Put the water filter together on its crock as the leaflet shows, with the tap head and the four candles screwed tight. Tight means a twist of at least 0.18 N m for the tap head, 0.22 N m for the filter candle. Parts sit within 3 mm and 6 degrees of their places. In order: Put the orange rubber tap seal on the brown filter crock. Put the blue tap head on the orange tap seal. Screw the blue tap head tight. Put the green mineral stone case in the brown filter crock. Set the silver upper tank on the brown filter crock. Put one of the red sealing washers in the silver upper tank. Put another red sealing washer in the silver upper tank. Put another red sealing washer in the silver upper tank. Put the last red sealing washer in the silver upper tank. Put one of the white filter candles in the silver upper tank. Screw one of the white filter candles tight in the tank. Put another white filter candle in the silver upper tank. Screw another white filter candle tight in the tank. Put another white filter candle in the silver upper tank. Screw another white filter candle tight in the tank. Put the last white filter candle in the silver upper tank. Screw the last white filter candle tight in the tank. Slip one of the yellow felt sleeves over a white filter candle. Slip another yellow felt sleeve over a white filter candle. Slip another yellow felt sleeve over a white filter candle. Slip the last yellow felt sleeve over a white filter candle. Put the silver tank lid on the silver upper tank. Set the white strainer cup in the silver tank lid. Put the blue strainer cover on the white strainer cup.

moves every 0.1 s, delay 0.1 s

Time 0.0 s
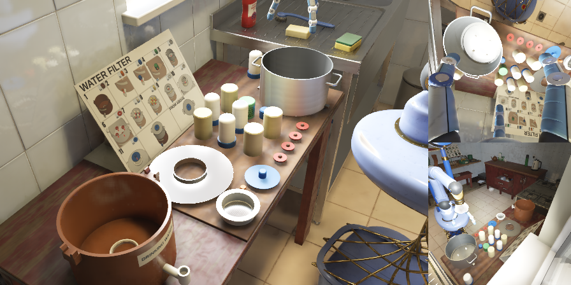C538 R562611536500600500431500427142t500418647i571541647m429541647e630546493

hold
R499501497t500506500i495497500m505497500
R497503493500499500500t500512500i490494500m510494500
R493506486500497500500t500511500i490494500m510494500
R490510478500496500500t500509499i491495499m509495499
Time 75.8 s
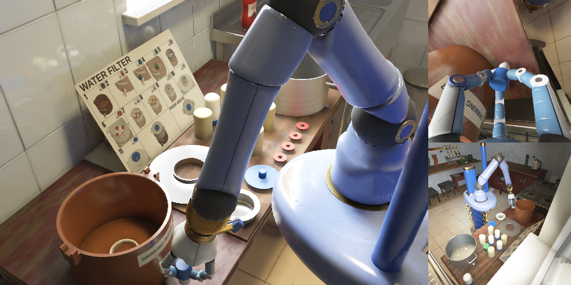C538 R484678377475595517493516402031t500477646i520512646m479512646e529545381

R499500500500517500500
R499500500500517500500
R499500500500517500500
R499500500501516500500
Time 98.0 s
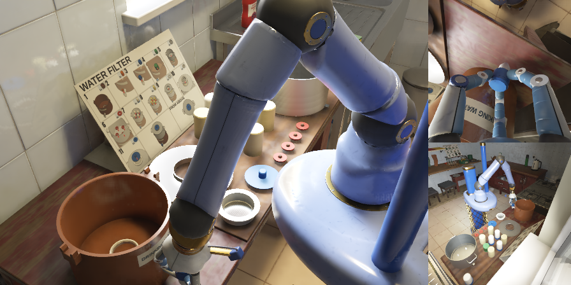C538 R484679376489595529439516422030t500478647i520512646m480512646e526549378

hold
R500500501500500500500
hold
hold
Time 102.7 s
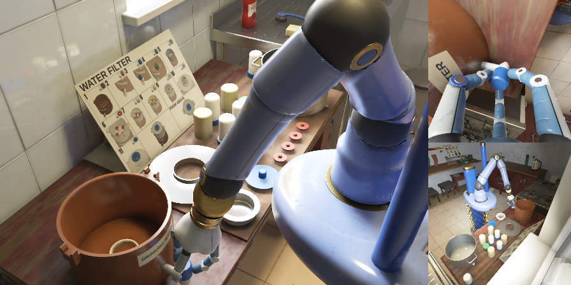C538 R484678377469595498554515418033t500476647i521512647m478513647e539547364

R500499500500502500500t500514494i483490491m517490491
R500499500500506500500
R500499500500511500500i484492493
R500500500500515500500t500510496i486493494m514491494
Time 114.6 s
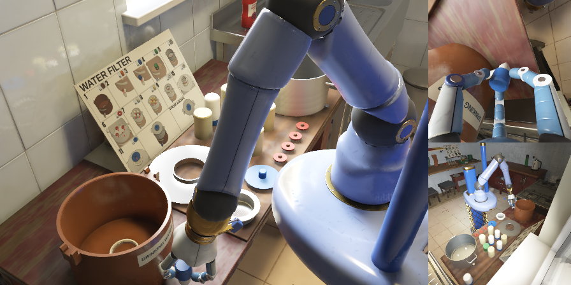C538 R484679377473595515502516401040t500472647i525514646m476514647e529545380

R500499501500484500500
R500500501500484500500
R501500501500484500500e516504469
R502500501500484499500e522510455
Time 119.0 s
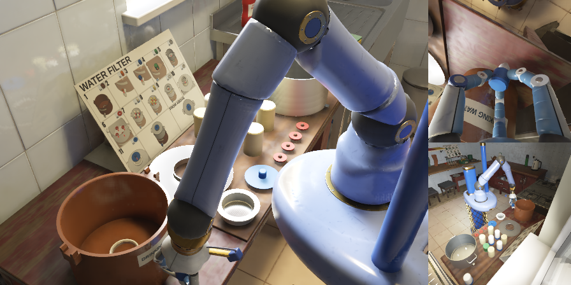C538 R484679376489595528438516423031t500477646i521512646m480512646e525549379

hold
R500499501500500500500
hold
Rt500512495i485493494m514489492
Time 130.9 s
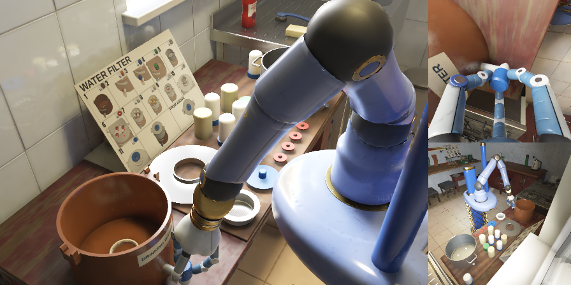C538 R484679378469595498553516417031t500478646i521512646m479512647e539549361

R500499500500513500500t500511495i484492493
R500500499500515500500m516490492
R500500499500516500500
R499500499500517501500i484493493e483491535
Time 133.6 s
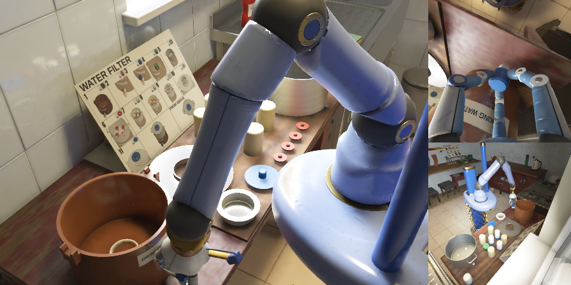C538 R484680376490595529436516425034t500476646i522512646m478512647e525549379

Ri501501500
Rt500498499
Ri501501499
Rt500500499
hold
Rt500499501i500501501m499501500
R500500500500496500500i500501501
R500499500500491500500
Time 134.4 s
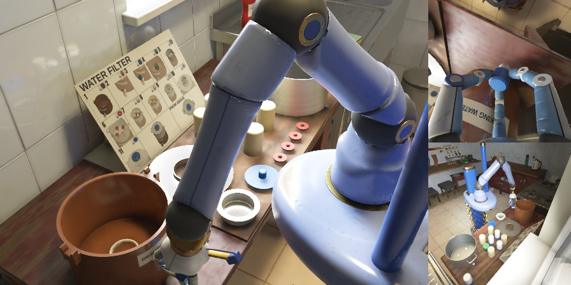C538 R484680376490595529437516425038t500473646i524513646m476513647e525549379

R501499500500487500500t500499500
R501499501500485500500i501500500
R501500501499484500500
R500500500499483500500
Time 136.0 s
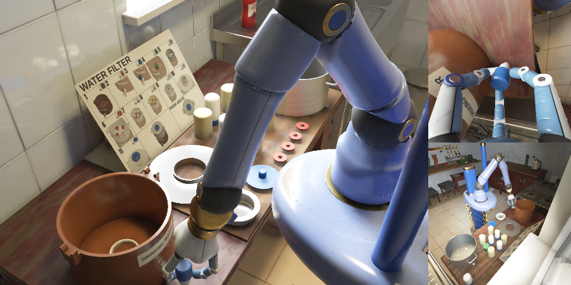C538 R484679377470595509523516404041t500472646i525514647m476514647e533544376

R500499501500483500500e515509469
R498498500500484500500e509507479
R499499501500487500500e504505488
R500500501500490501500e502503494
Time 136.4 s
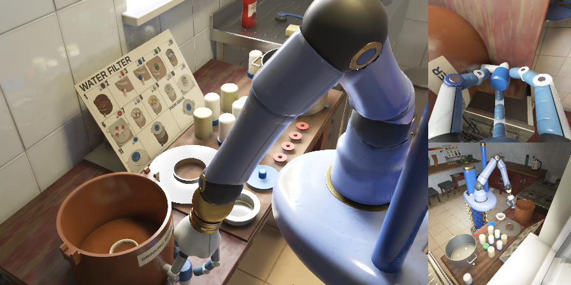C538 R484679377470595501547516413041t500472646i525514647m476514647e538548364

Re501501498
R500500500500499500500
hold
hold
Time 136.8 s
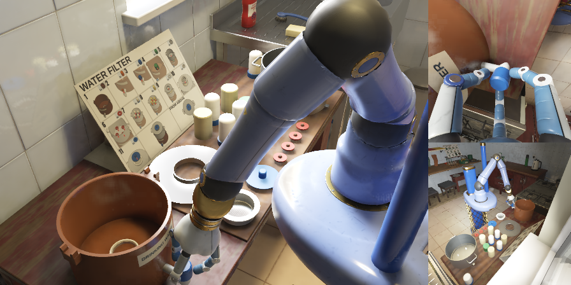C538 R484679377469595498555516418041t500472646i525514647m476514647e539548363

Rt500502500i497499500m504498499
Rt500504500i496498500m505497499
Ri496498500
Rt500504500i500501500m500499500
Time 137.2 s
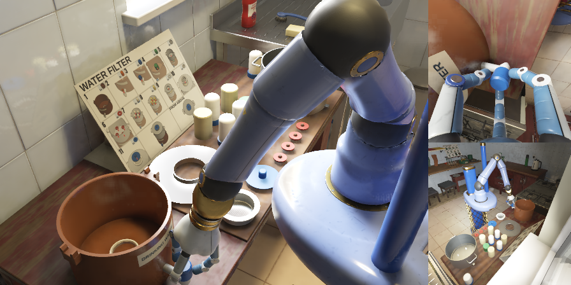C538 R484679377469595498555516418036t500474646i523513647m478513647e539548363

Rt500504501i500501500m499500500
Rt500501500i497499499m502499499
Rt500504498i490494497m509495497
Rt500509495i484490493m516491493
R500499500500501500500t500512494i482490491m518490491
R500499500500505500500i483491492m517491492
R501499500500509500500
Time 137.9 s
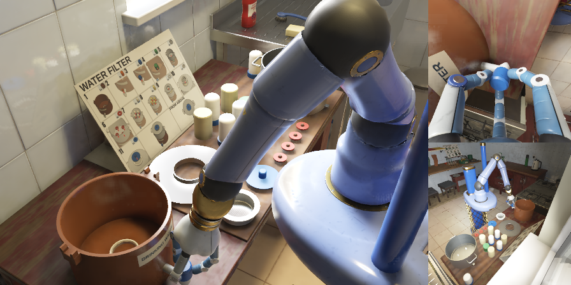C538 R484679377469595498554516417032t500477646i522512646m479512646e539548363

R501499500500512500500
R501500500500515500500e497496509
R501501500500517500500e490494520
R500501499500517500500e481491538
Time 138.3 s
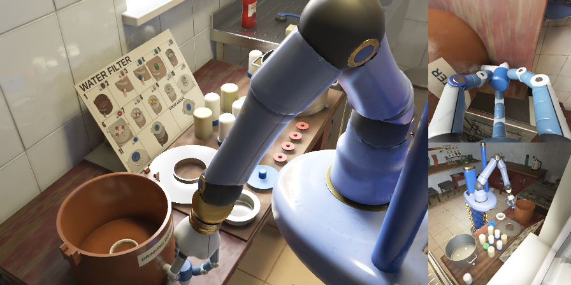C538 R484679377470595503539516409031t500477646i521512646m479512646e538547366

R499500500500517500500e481494536
R499500500500516500500e488499521
R499500499500516500500
R500500499500517500500
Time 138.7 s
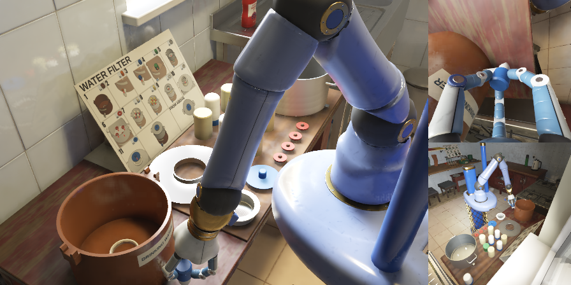C538 R484680377471595511515516402031t500477645i521512646m479511646e531545378

R500500499500517500500
R500500499500516500500
R500500499500517500500
R499500499500516500500
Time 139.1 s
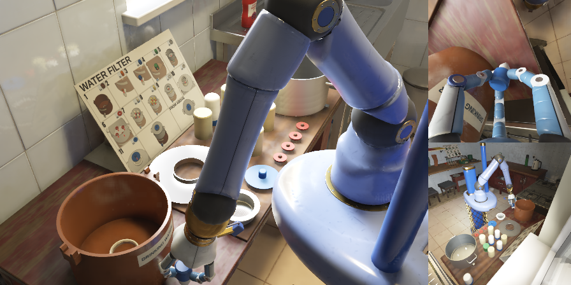C538 R484680377475595518489516402031t500477646i521512646m479511646e529546380

R499500499500516500500i484493493
R499500499500517500500
R499500499500517500500
R499500499501516501500
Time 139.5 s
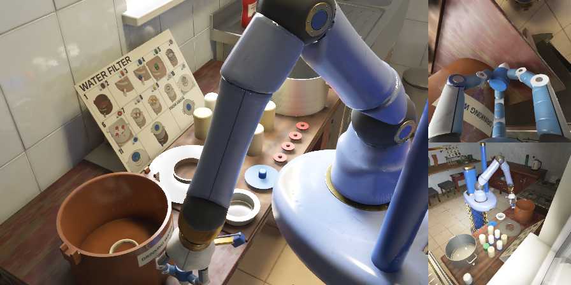C538 R484680377481595524465516408031t500477646i521512646m479511646e527547380

R499500499501516501500
R500500500500515500500
R499500500500513500500
R499500500500510500500
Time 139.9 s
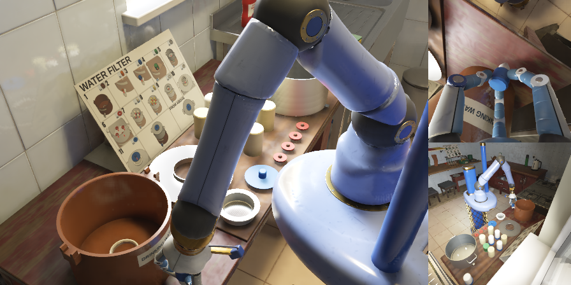C538 R484680376487595528444516419031t500477646i521512646m479511646e525549380

R499500500500506500500
hold
hold
Rt500508497i489495496m512494495
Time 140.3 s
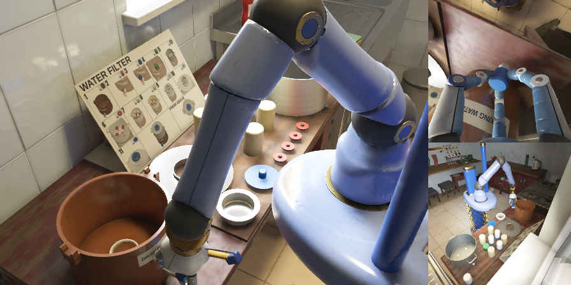C538 R484680376490595529436516425031t500477646i521512646m480511646e524550380

Rt500502499i497498499m504498499
Rt500499500i501500500m499500500
Rt500499500i501501500m499501500
Rt500499500i501501500m499501500
Rt500499500i501501500m499501500
R500500500500499500500
R500500500500495500500
R501500501500491500500
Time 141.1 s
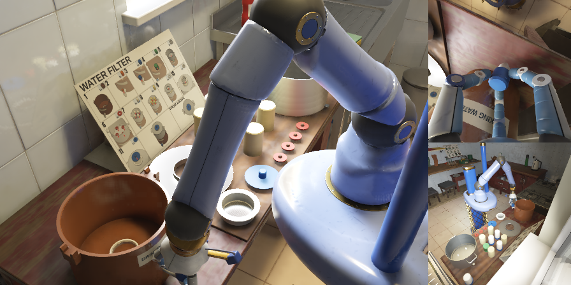C538 R484680376489595529437516424037t500474646i524513646m477512647e524550380

R501500501500487500500
R501499500500484500500
R502499500500484500500
R501499500500484500500m499501500
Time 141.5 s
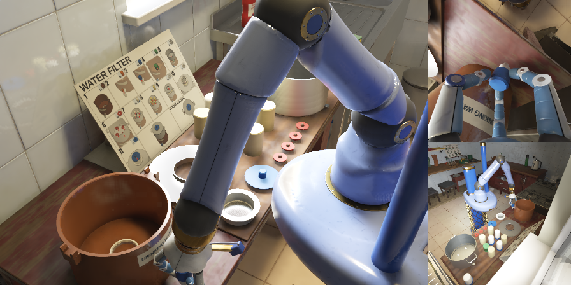C538 R484680377484595526454516413037t500474646i524513646m477512647e526548380

R501500501500484500500t500499500
R501500501500484500500m499501500
R501500501500483500500t500499500i500501500m499501500
R501500501500483500500t500499501
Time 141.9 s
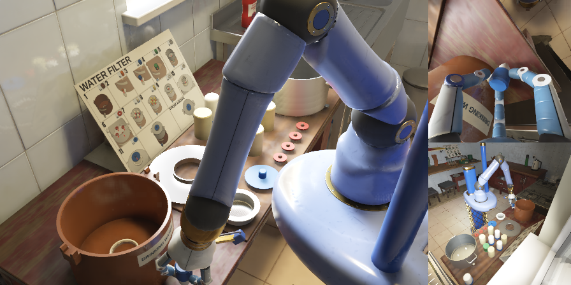C538 R484680377478595521477516404039t500473646i524513646m476513647e527547380

R500500501500484500500
R500500501500484500500i501500500
R500499501499483501500
R500499501500484501500
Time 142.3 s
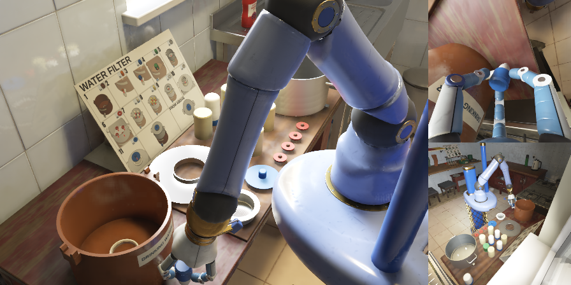C538 R484680377473595515502516401040t500472647i524514646m475514647e529545380

R500499501500484500500
R501500502500484500500e509500486
R502500502500484499500e519506463
R502499501500484499500e523511453
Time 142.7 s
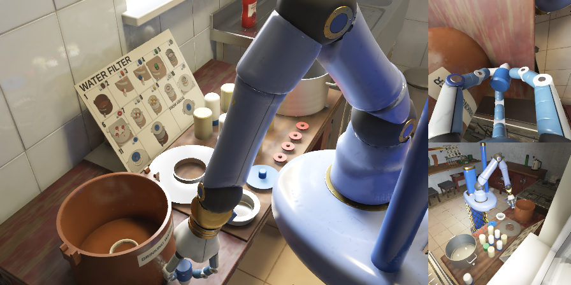C538 R484680378470595507527516405041t500472647i525514646m475514647e532545376

R500498500500484501500
R498499500500484502500
R498499501500486501500
R499499500500490500500
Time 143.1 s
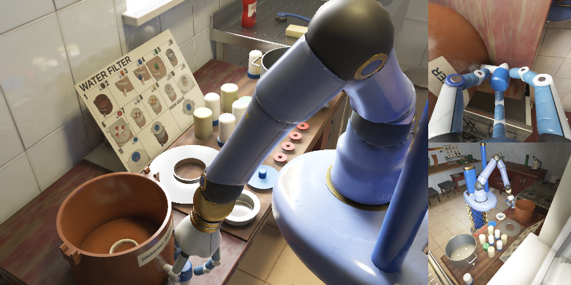C538 R484680377469595500549516414041t500472647i525514646m475514647e539549361

hold
R500500501
R500500501500500500500
hold
Rt500504500i498499501m503498500
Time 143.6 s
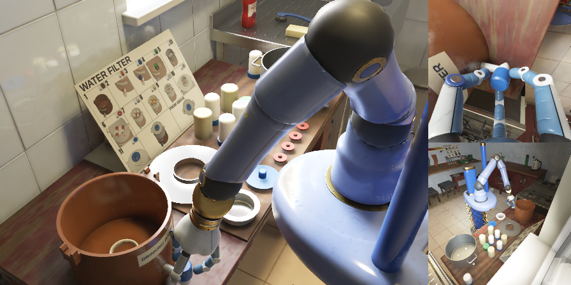C538 R484679378469595498555516418041t500472647i525514646m475514647e539549361

Rt500506500i496498501m505497500
Rt500506500i496498500
Rt500506500i495497500m501500500
Rt500504498i495497498m505497498
Rt500508496i489494495m512493495e498497505
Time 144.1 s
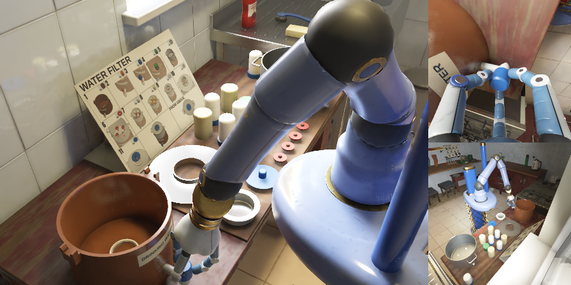C538 R484679378469595498555516418034t500477648i522513647m477513647e539549361

Rt500509495i487492493m514492493e495495511
R500499500500501500500i488493494m513493494e495494514
R500499499500505500500e496494513
R501499499500509500500e497495510
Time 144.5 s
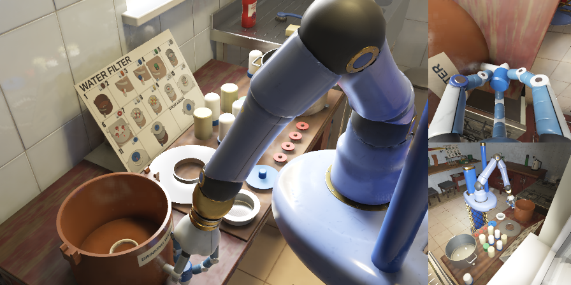C538 R484680378469595498554515417031t500478646i521512646m479512647e537548365

R500499499500513500500e498495509
R500499499500516501500e496496512
R500499499500516501500e494495515
R500499499500516500500e492496515
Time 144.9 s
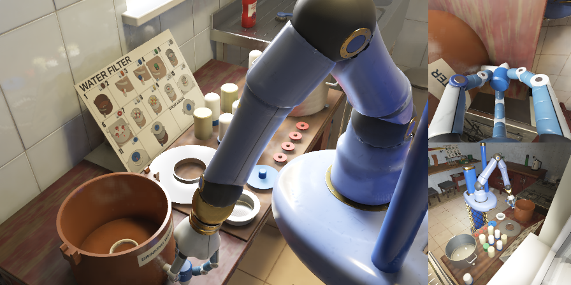C538 R484680377469595504538516409031t500478646i522511646m480512646e536546369

R500500499500517500500i487496495m510492495e492498513
R500500499500517500500t500510496e494500509
R500500499500517500500e495501506
R499500499500516500500i487495495m511492495
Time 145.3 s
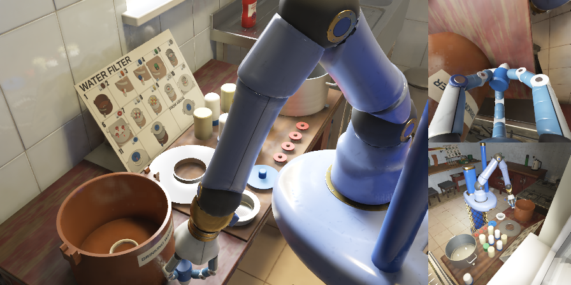C538 R484680377471595512513516402031t500478646i521512646m479512646e532545375

R499500499500516500500m512492494
R499500499500516500500t500511496i487494495
R499500499500516501500t500512495i485493494m514491493
R498500499500517501500t500513494i484492493m516490492
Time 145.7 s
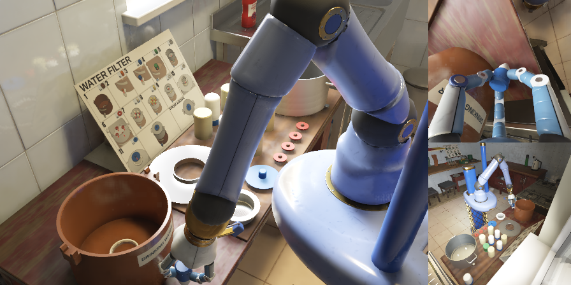C538 R484680377476595518489516402031t500478646i521512646m479511646e530546377

R498500499500517500500t500514494
R499500499500516500500i483493493
R499500499500516500500
R499500499500516501500
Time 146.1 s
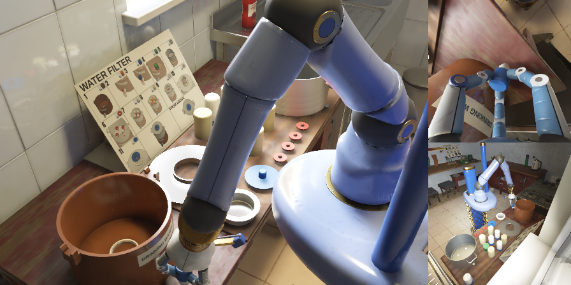C538 R484680377481595524465516408030t500478646i521511646m480511646e528547377

R498500500500517501500t500513495i484494494m515491493
R498500500500516500500i485494494m514491493
R499500500500513500500t500514494i483493493m515490492
R499500500500509501500
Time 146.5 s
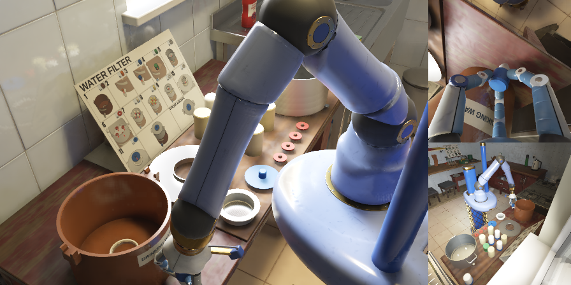C538 R484680376487595528443516419030t500478647i521511646m480511646e526549376

R499500500501505501500
hold
hold
Rt500509496i489496496m510493495
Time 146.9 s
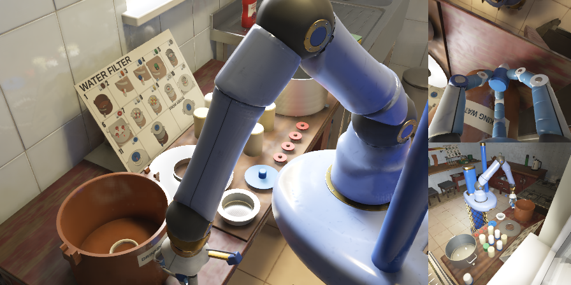C538 R484680376490595529436516425030t500478646i521511646m480511646e526550376

R499500501500500500500t500502499i497499499m502498499
Rt500499500i501500500m499500500
Rt500499500i501501500m499501500
Rt500499500i501501500m498501500
Rt500498500i501502500m498501500
Rt500497500i502502500m498501500
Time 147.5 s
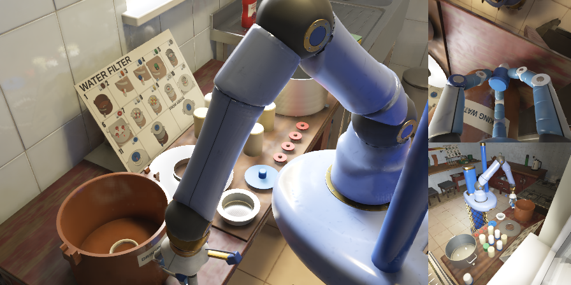C538 R484680376490595529436516425036t500475647i524512646m478513646e526550376

Rt500498500
hold
Rt500499500i499500500
R500500500500499500500i499500500
R500500500500495500500i499501500
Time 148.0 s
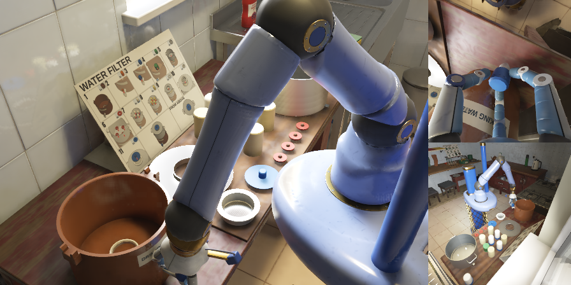C538 R484680376490595529436516425040t500472647i525513646m476513646e526550376

R501500500500490500500m499501500
R501499500500486500500
R500499500500485500500
R501500500500484500500
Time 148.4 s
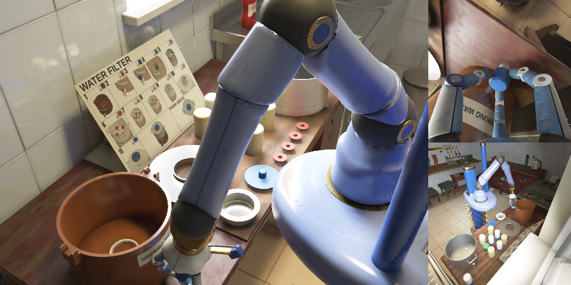C538 R484680376485595527449516415040t500472647i524514646m475514646e527549376

R501500500500483500500
R502499500500483500500
R501499501500484500500
R501499501500484500500
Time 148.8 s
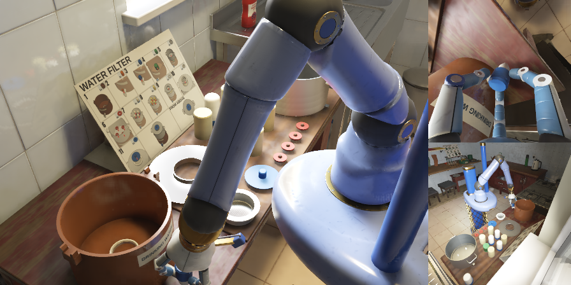C538 R484680377479595523472516405041t500472647i524514646m475514646e529547376

R501500501500484500500
R501500501499484500500
R500500501499483500500
R500499500500483500500
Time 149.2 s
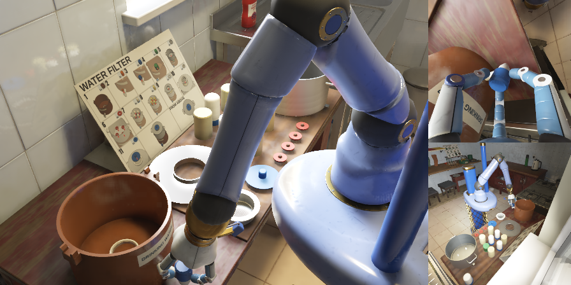C538 R484680377474595516496516401041t500472647i524514646m475514646e530546377

R500499501500484500500
R500499501500484500500
R500499501500484500500
R500500501500484501500
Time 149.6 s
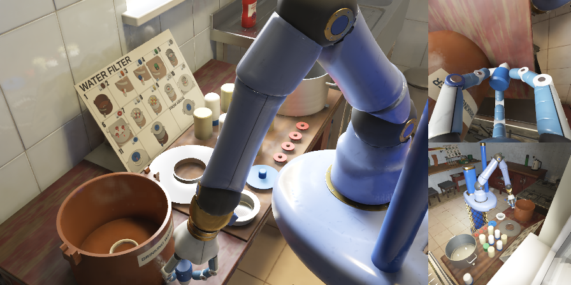C538 R484680377471595509522516404041t500472647i524514646m475514646e532545375

R501500501500484500500
R501499500500483500500
R499499502500485500500
R500499501500487501500
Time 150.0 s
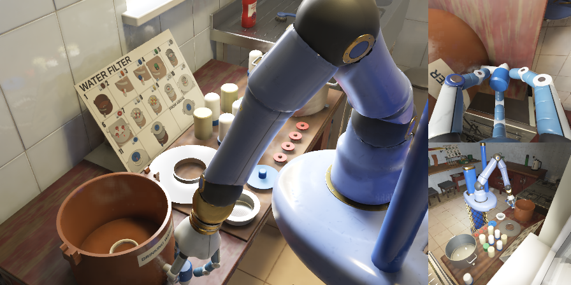C538 R484680377470595501545515412041t500472647i524514646m475514646e537547367

R501500501500490501500
hold
hold
Rt500502499
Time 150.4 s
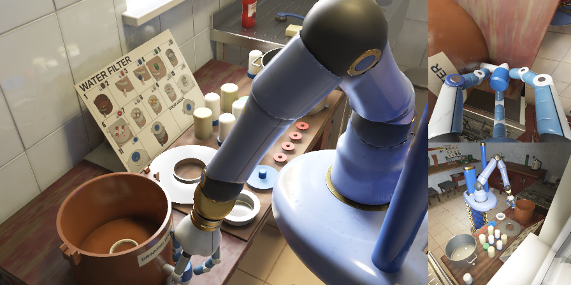C538 R484680377469595498555516418041t500472647i524514646m475514646e538548363

Rt500506499i497498500m504498500
Rt500505500
Rt500504500i497498500m504498500
Rt500498500i499499500m499500500
R500500500500503500500t500504498i495497498m505497498
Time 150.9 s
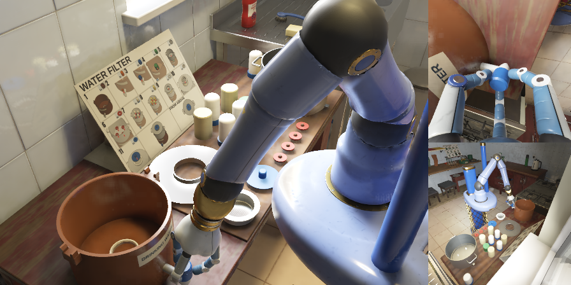C538 R484680377469595498555516418035t500476647i522513646m477513647e538548363

R500500500500507500500t500509496i489494495m512493495
R499500500500511500500t500513495i485491493m516491493
R500500499500515500500t500510496i487492494m513491494
R500500500500517500500t500510496i486493494
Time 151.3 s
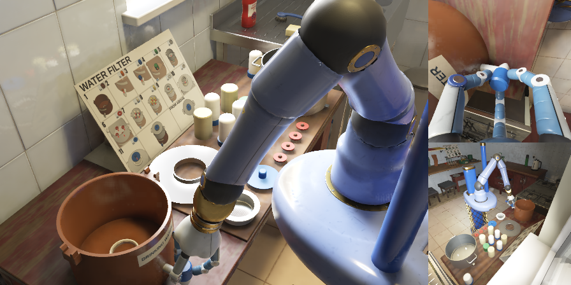C538 R484680377469595501546516413032t500477646i522512646m480513646e538548364

R500500499500517500500i485494494
R499499499500517500500t500512495i484494493m513490493
R499499499500516500500m512489493e487496524
R500499500500516500500i483495493
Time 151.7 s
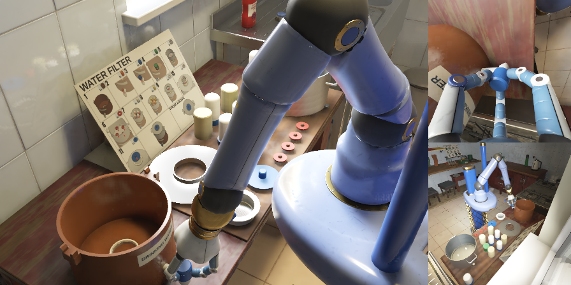C538 R484680377470595509523516404031t500477646i522510645m481514646e534545373

R500500500500517500500i482496493m510488494
R500500500500517500500
R500500500500517500500i481498493m509486494
R500500500500517500500
